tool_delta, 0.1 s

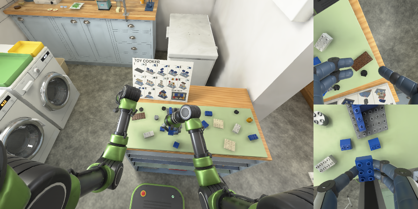R 88 785 348, 1 100 -1, 98 -1 -18, 20, tips 0 -20 146, 12 17 147, -12 19 147. L -177 748 456, 1 100 0, -82 1 57, 44, tips 0 31 129, 12 -30 130, -12 -30 131. Base. Camera 898, 0 83 56, 100 0 0

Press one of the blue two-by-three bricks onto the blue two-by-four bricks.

R504505500500500500485t500509497i500492498m500494498 L499498499500500500501t500500500i500500500m500500500
